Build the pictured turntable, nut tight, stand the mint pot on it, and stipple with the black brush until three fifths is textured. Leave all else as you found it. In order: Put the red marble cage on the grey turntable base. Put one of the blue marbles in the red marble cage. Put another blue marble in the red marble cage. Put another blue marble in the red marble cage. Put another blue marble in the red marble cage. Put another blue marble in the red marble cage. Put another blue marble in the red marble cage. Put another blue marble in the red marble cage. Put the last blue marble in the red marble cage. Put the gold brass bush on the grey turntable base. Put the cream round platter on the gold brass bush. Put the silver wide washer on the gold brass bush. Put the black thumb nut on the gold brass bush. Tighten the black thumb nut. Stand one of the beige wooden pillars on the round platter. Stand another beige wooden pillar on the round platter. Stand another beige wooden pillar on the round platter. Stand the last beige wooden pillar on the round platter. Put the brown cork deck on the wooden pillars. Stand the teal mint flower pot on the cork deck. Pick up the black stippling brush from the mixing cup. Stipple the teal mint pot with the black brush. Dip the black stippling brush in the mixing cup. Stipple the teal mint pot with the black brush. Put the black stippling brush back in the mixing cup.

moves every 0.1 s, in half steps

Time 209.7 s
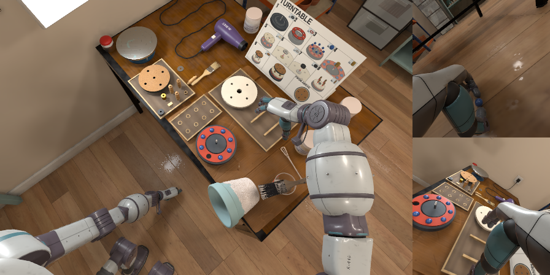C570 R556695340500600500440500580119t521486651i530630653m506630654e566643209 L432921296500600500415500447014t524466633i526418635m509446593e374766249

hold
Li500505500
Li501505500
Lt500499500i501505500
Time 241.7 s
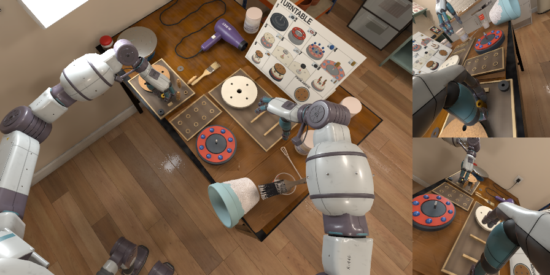C570 R556695340500600500440500580119t521486651i530630653m506630654e566643209 L445726388500600500406500533014t522460654i534427655m509424655e334684333

Lt500497499i500501499m500502499
Lt501491497i499502498m500503498
Lt501488497i499502498m499505498
Lt501491498m500504499
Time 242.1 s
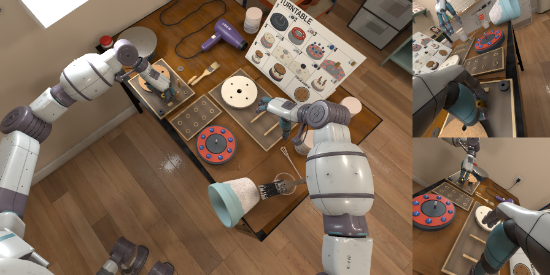C570 R556695340500600500440500580119t521486651i530630653m506630654e566643209 L444726388500600500406500533012t522459653i534428654m509424654e334684333

Lm500504498
Lt500493498
L500496500
L500492502t500492498
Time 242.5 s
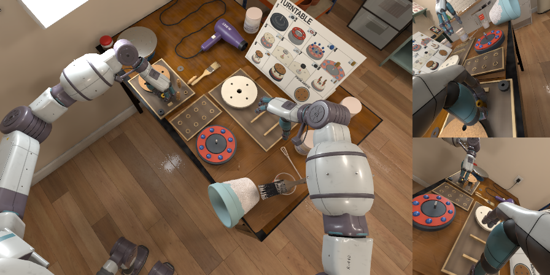C570 R556695340500600500440500580119t521486651i530630653m506630654e566643209 L444726388500600500406500533012t522459653i534428654m509424654e334684333

L500486502
L500482500m499505498
L500478500i499504499
L500476500t501491497
